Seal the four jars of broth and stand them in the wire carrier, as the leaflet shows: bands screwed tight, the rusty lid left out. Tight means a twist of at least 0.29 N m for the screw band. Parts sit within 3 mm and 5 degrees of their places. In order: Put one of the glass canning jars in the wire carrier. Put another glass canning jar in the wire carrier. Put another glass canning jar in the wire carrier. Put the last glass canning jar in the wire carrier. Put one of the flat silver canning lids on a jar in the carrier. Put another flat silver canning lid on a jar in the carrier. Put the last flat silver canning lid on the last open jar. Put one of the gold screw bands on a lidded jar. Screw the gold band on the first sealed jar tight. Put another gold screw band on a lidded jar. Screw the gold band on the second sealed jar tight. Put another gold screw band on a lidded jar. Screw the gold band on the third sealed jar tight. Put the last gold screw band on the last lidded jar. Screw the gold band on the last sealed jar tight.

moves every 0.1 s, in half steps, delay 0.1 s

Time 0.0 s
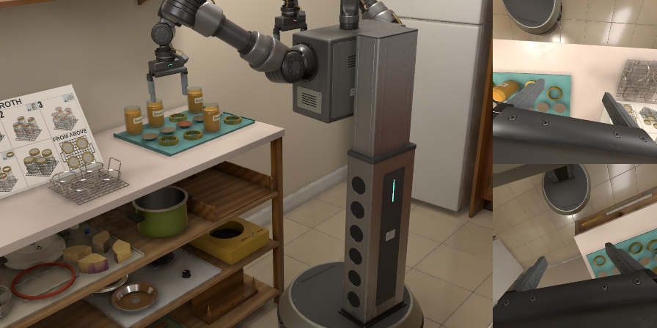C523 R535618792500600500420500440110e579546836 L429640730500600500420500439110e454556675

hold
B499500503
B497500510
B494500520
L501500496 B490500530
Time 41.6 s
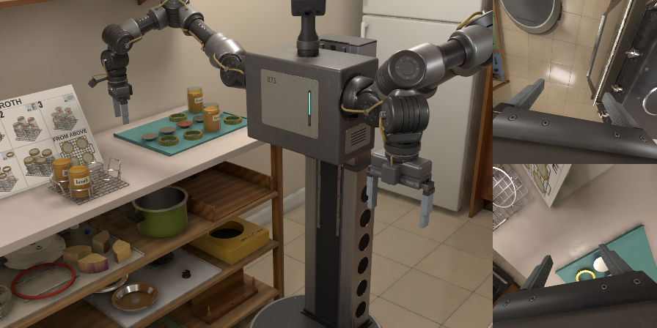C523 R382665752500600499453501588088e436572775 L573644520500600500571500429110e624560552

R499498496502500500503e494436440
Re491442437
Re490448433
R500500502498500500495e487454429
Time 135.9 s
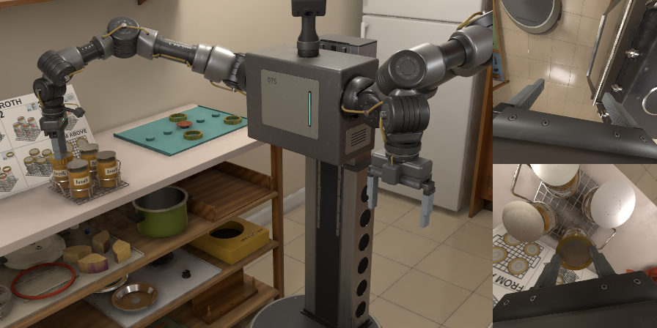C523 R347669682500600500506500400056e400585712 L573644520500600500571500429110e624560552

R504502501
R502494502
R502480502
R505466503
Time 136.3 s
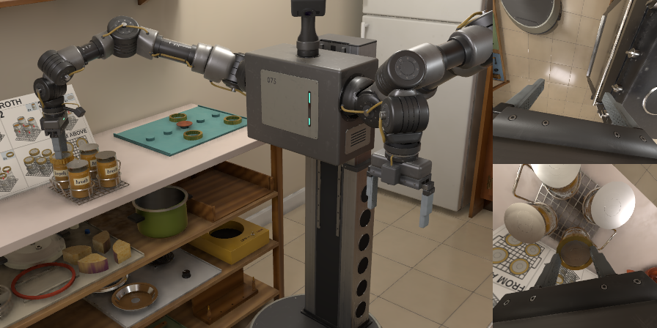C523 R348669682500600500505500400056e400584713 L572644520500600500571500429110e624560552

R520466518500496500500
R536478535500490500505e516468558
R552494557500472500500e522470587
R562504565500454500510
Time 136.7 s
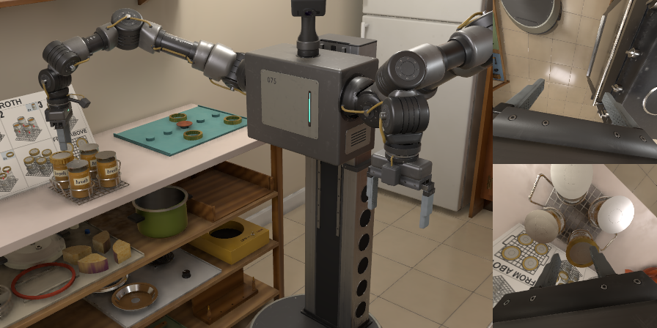C523 R352663686500600500510500401056e402579719 L573644519500600500571500429110e624560552

R567510568500442498500
R564510562500438498503
R559510557500438500500e528498578
R554512554500440500504e530494567
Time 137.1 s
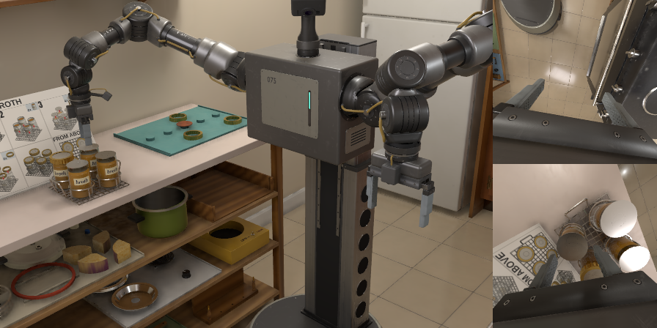C523 R365665699500600500548500412069e408577738 L573644520500600500571500429110e624560552

R552512553500440500500
R549512551502440498503
R547512550502440498500e529500551
R545512552502440500503e533496550
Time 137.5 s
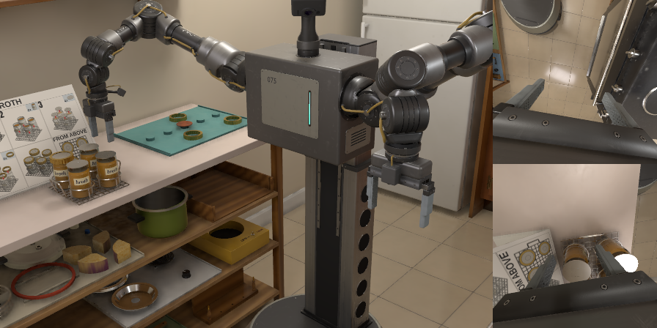C523 R375667710500600500580500440076e414578752 L573644520500600500571500429110e624560552

R545510550500438500500
R545510548500438500503e533506550
R543510548502440500500e533498542
R540512547502440500503e534494538
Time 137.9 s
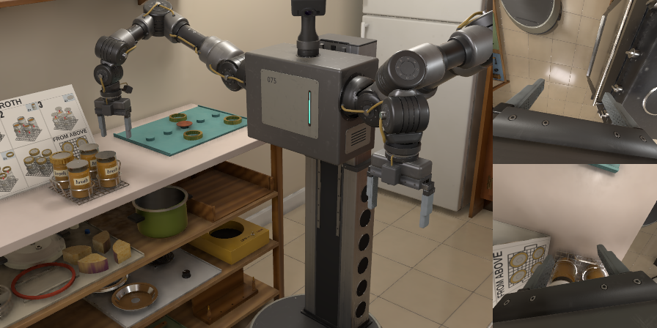C523 R384669720500600499598500479081e420578763 L573644520500600500571500429110e624560552

R540512545500440500500
R540512545500440500503
R540512547502438500500
R540512547502438500500
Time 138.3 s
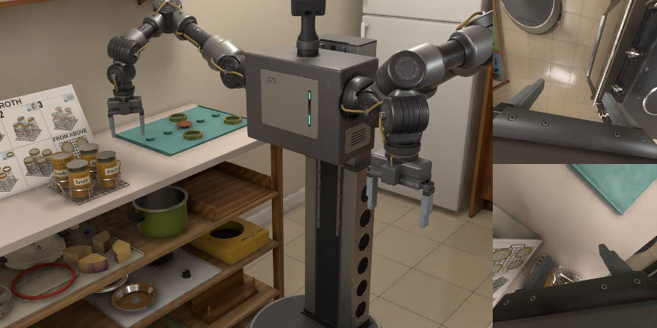C523 R392672729499600500598501521087e428577771 L573644520500600500571500429110e624560552

R540512547500438498500
R540510547500440500500
R540510545500440500500
R540512545500440500500
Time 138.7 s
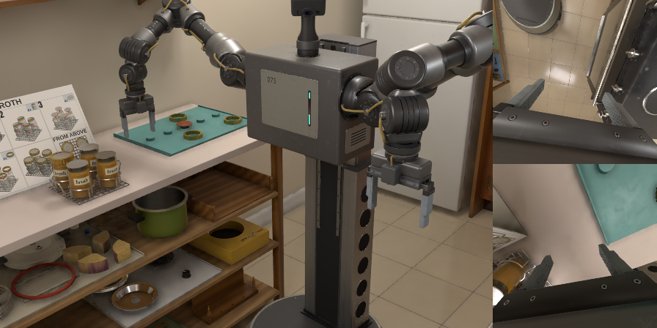C523 R400674738500600500580500559087e436573776 L573644520500600500571500429110e624560552

R540512547500438500500
R540512547500438500500
R542512546502440500500
R542512546502440500500
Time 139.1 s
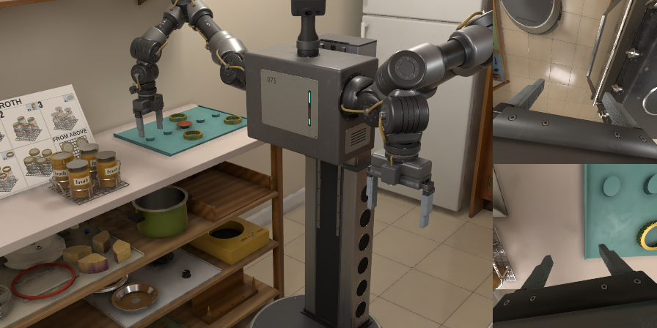C523 R408676747500600499549501587087e445570780 L573644520500600500571500429110e624560552

R541512549500438500500
R541512551500438500500
R544512554500438500500
R546514554500438500500
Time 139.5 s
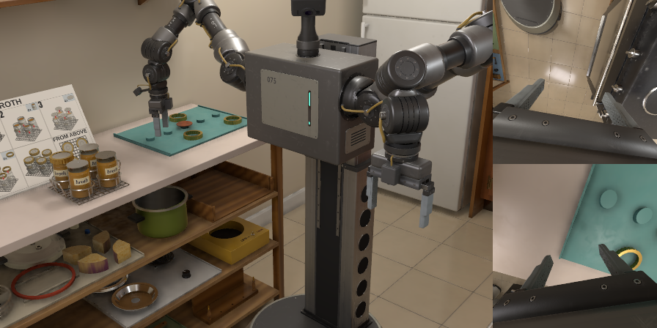C523 R417679757500600500508500600087e453567783 L573644520500600500571500429110e624560552

R546514554500438500500
R549514557500438500500
R549514561500440500500
R552516565500440500500
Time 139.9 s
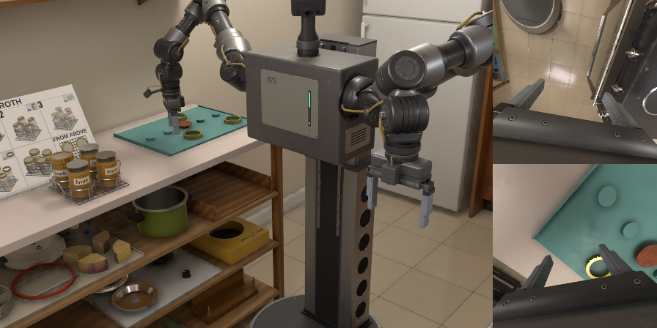C523 R426682768500600500466500594087e462566786 L573644520500600500571500429110e624560552

R554518566500440500500
R554516564500444500500
R543512552502456500500
R532510538502470500500
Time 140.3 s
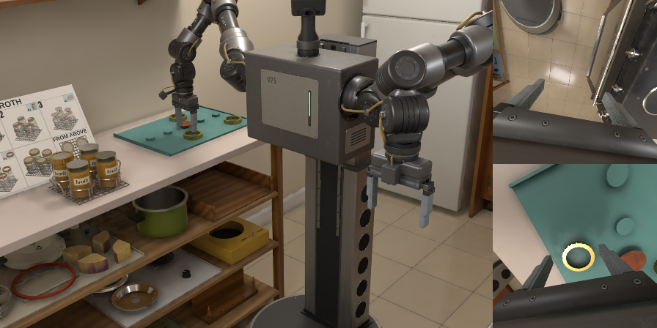C523 R437685781500600499433500574087e473566789 L573644520500600500571500429110e624560552

R516506519500486500500
R506502507
hold
hold
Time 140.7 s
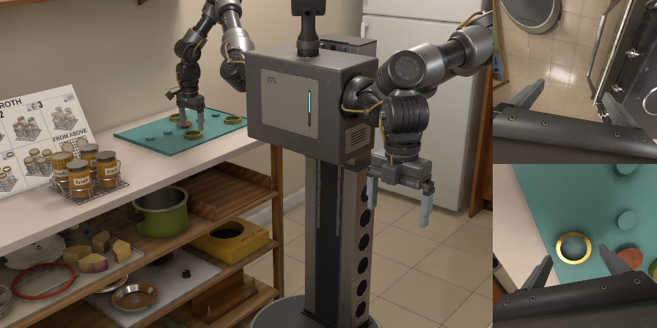C523 R440686785500600500426500567087e477566790 L573644520500600500571500429110e624560552

R502516500
R502532500
R500542498
R500538498
R500524498
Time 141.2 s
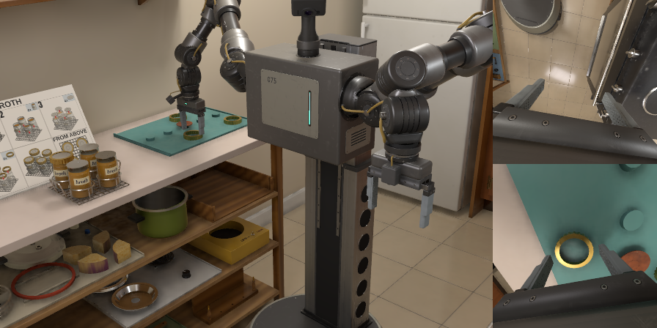C523 R440691785500600500426500567087e474570792 L573644520500600500571500429110e624560552

hold
hold
R500498500500500500472
hold
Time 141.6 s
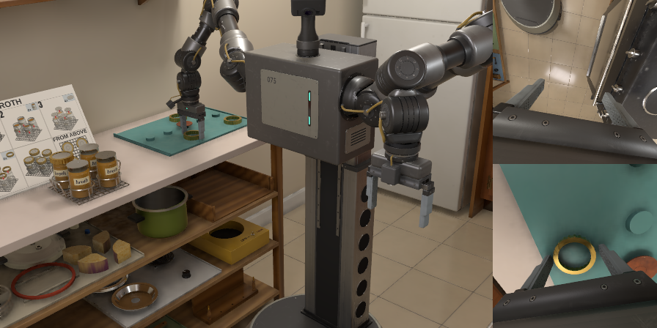C523 R440694784500600500426500567087e473572793 L573644520500600500571500429110e624560552

hold
hold
R500498500
R502488500
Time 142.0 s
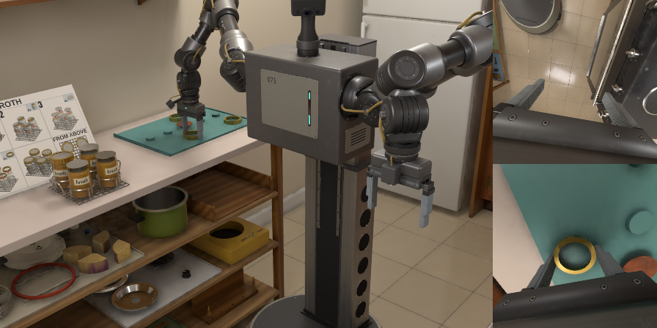C523 R440694784500600500426500567073e473572793 L573644520500600500571500429110e624560552

R502474500e515482493
R500456500e522470487
R500446500e525462483
R502450502
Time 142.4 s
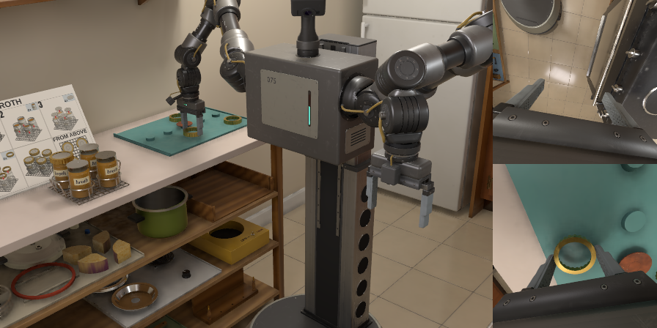C523 R440690784500600500426500567073e475569792 L573644520500600500571500429110e624560552

R500464500
R500482500
hold
hold
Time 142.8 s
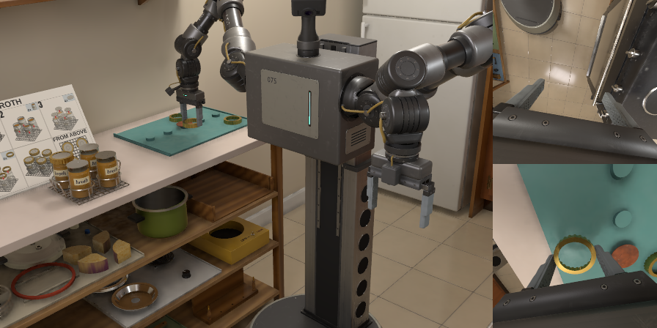C523 R440682784500600500426500567073e479563789 L573644520500600500571500429110e624560552

hold
hold
R489496484500496500500
R474492464500492500500
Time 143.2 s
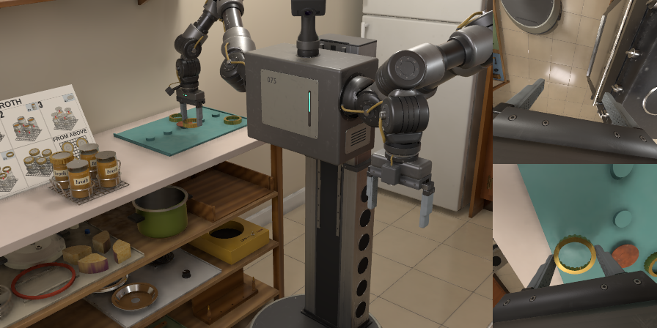C523 R440682784500600500426500567073e479563789 L573644520500600500571500429110e624560552

R457486439502488500500
R443482420500484500500
R434480407500480500500
R431480404500478500500
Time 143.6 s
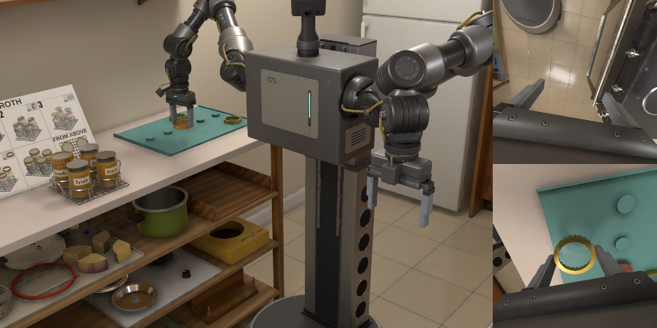C523 R431679772500600500420500560073e470561786 L573644520500600500571500429110e624560552

R433480402500474500500
R430478400498472500500
R431478404498472500500
R431478402498472500500
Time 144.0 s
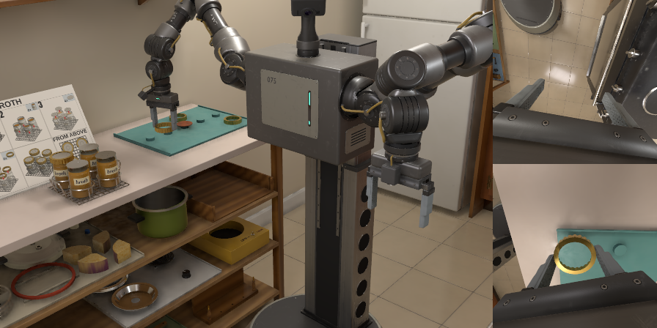C523 R417675752500600500411500545073e454561780 L573644520500600500571500429110e624560552

R431478402500470500500
R431478402500468500500
R429478402500468500500
R431478404498470500500
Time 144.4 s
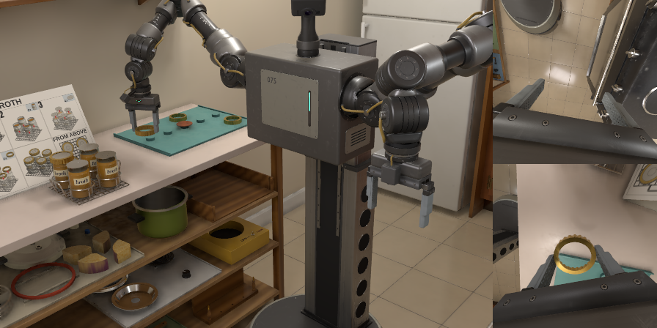C523 R403670733501600500403500525073e439563771 L573644520500600500571500429110e624560552

R429478404498470502500
R429480402498470502500
R429482402498472500500e443484401
R428482400498472500500e452480394
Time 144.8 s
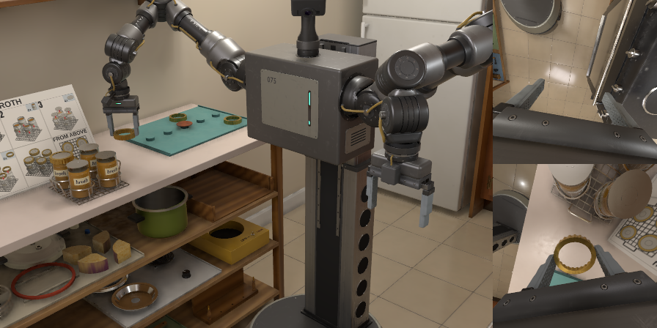C523 R389666714500600500400500504073e425565757 L573644520500600500571500429110e624560552

R426482401498474502500
R428482400498474502500
R429484402498478502500
R434486407498480500500
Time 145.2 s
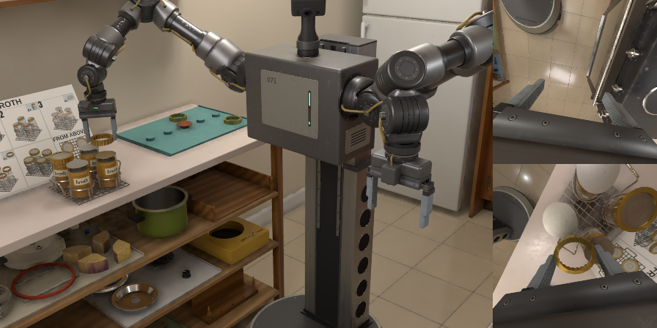C523 R375663694501600500401501486073e416561735 L573644520500600500571500429110e624560552

R449492429500486500500e478512425
R466494454500490502500e483518459
R483496479
hold
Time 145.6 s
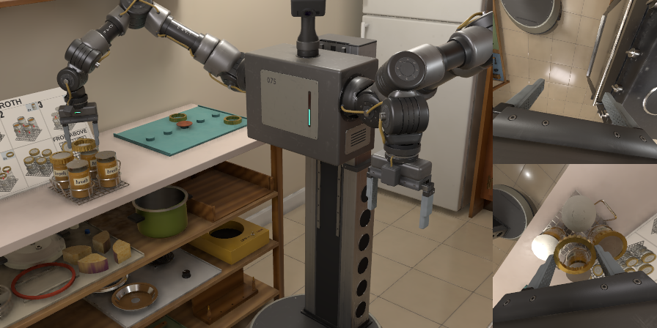C523 R366662680500600500403500477073e411563719 L572644519500600500571500429110e624560552

R498498500
hold
hold
R500502488
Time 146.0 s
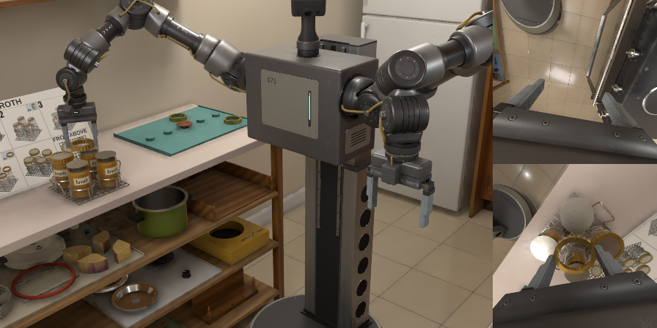C523 R365662680500600500403500477073e410564718 L573644520500600500571500429110e624560552

R499506476
R498510460
R497512447e483522469
R496514440e482526463
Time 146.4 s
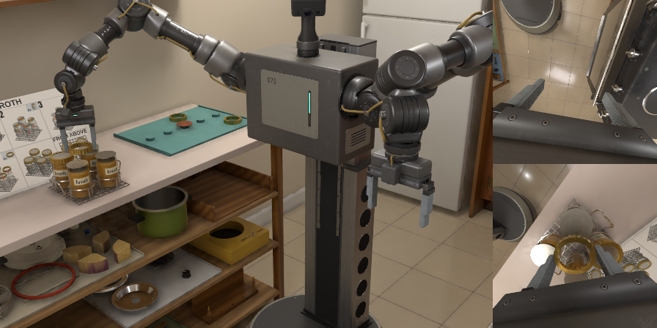C523 R365663675500600500403500477073e409565714 L573644520500600500571500429110e624560552

R497516444
R498520460
R500520480
R501514494498500500500
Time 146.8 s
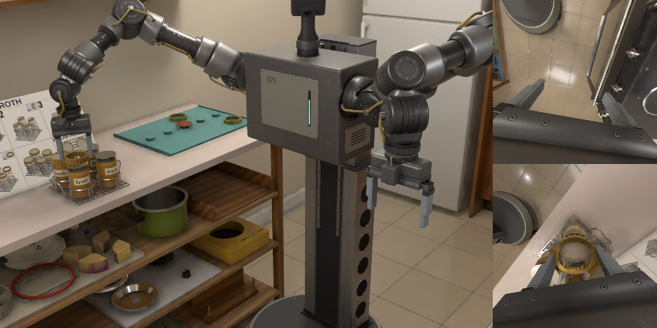C523 R365666665500600501403500477073e407569706 L572644520500600500571500429110e624560552

hold
R500500500
hold
hold
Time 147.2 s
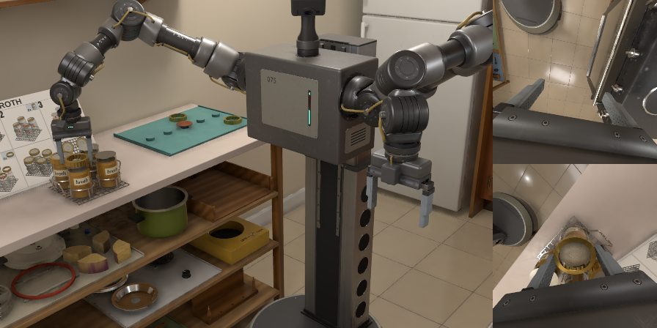C523 R365668665500600500403500477073e406570706 L573644520500600500571500429110e624560552

hold
R500502502
R498506502
R498516502
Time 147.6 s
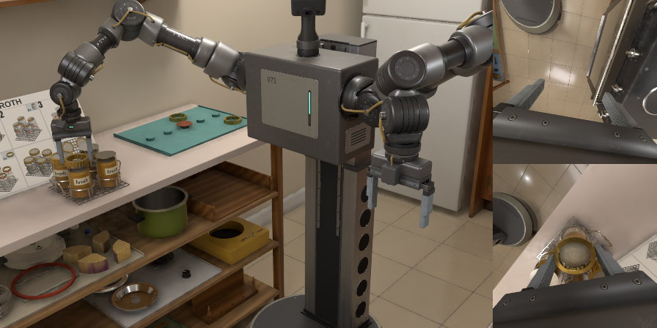C523 R365668664500600500403500477073e406570706 L573644520500600500571500429110e624560552

R500522502
hold
R500506500
R500504500
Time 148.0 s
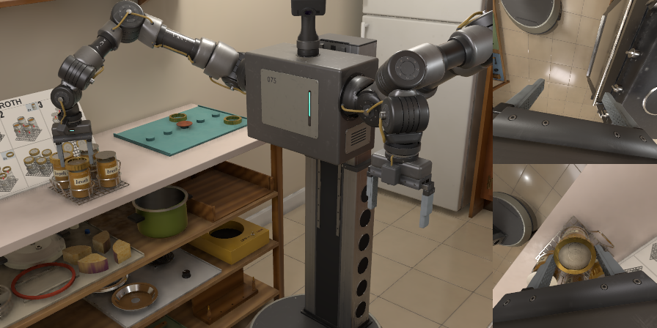C523 R365671665500600500403500477073e405572706 L573644520500600500571500429110e624560552

hold
hold
R498508500
R496514501500504500500
R496518501500524500500
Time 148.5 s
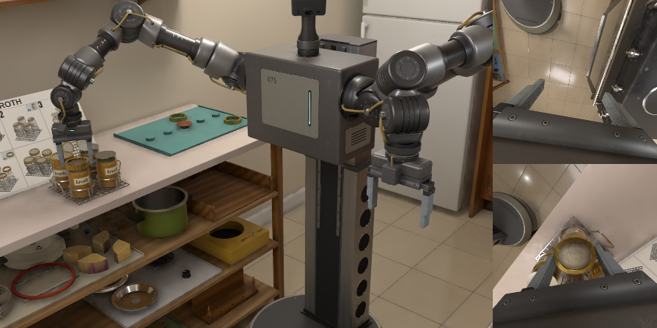C523 R365671665500600500403500477073e405572706 L573644520500600500571500429110e624560552

R495522503500550500500
R495522503500580498500
R495520503500602500500
R495516503500614500500
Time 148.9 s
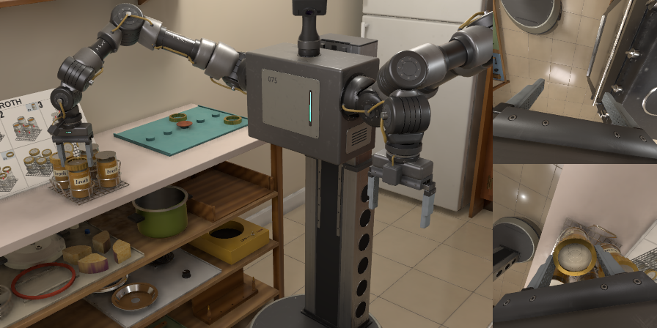C523 R365672665500600499401500516073e404574706 L573644520500600500571500429110e624560552

R495514503500618500500e486532513
R495514503500616500500e488532513
R495512503502616500500e488530511
R495512503500616498500
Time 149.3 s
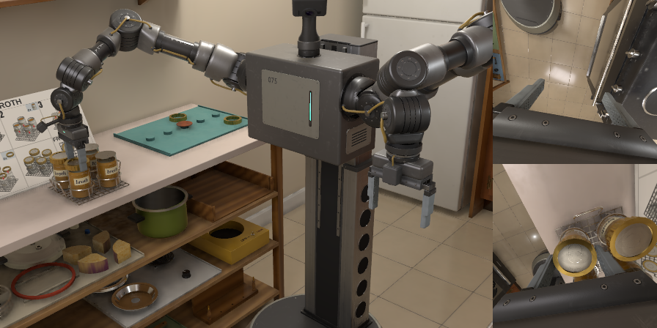C523 R364672665500600499442500581073e402579709 L573644520500600500571500429110e624560552

R495512503500618498500
R495512503500616500500
R495512503502616500500e496512501
R495512503500618500500e498508500
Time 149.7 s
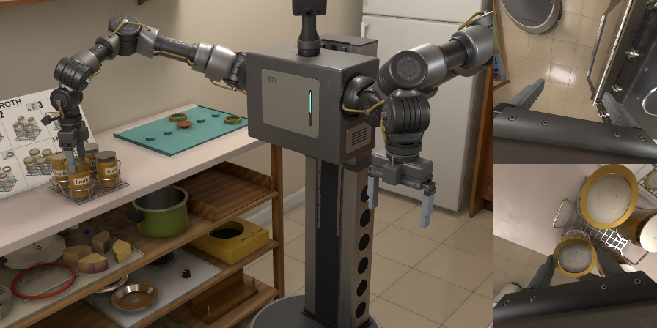C523 R364673665500600500517501598073e401583711 L573644520500600500571500429110e624560552

R495512503500618500500e500504498
R495512503500616500500e498506500
R495512503500616500500e498504498
R495512503500616500500e496508503
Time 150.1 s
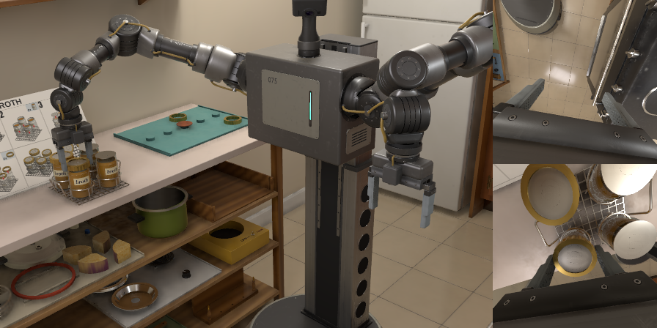C523 R364673665500600500583500556073e401583711 L573644520500600500571500429110e624560552

R496512503500616500500e498506500
R496512503500618500500e498508502
R497512505500616500500e500502500
R495512503500616500500e498506500
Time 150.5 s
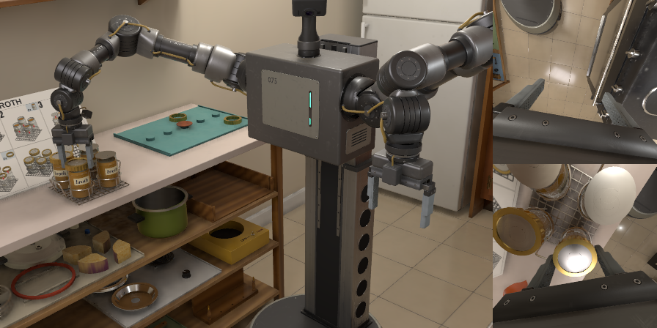C523 R365673665500600500598500481073e400583711 L573644520500600500571500429110e624560552

R496512503500618500500e498502498
R496512503500618500500e496508501
R495512503500612498500
R495512503500594498500e496510503
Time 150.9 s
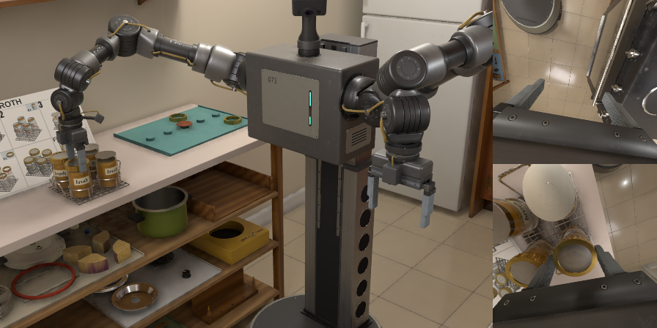C523 R365673665500600500555500416073e400583711 L573644520500600500571500429110e624560552

R496510503500574500500e500502500
R498500502500542500500e502494500
R498490502500518500514
R500488502500504500509
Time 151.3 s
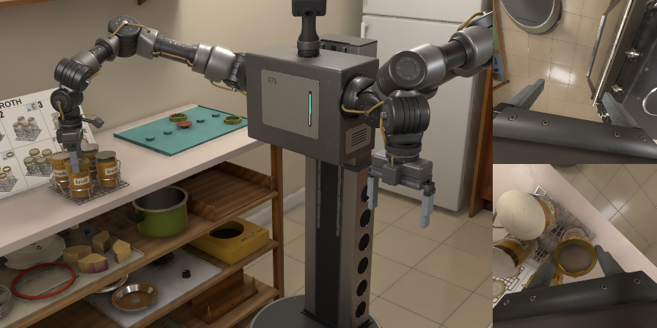C523 R365673665500600500515500401073e400584711 L573644520500600500571500429110e624560552

hold
hold
R500498498500496500500
R498500498500478500500
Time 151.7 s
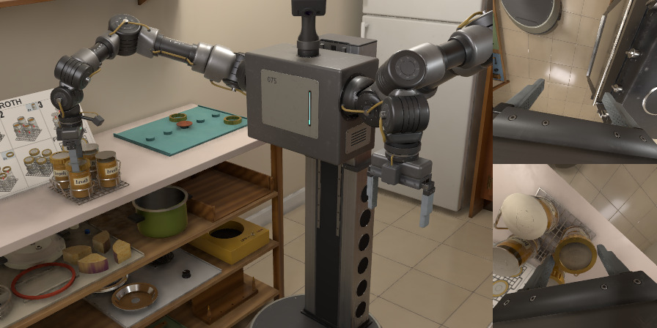C523 R365671665500600500514500401082e401583712 L573644520500600500571500429110e624560552

R498496500500454500500
R500490500500424500500
R502486500500402500500
R502486500500392500500
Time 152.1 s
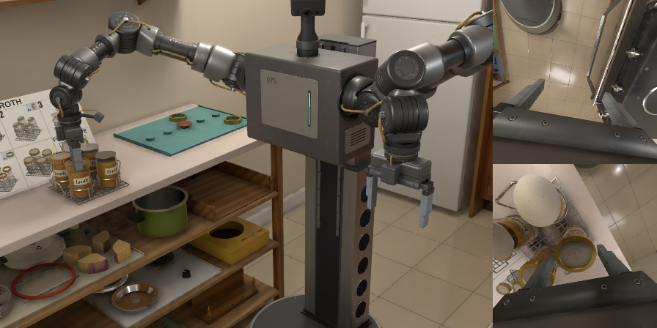C523 R364670665500600500550500413082e401581711 L572644520500600500571500429110e624560552

R500488500500392500500
R498488500500390500500
R500492500500392500500
R500494500500392500500
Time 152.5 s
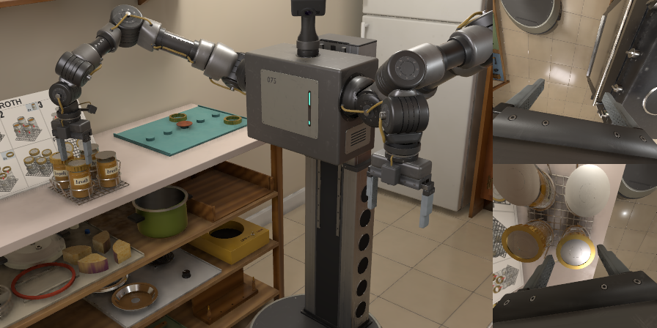C523 R364668665500600500596500471082e404575709 L573644520500600500571500429110e624560552

R500498500500392502500
R500498500500390502500
R500500500500392500473
R500500502500390500500e505492495
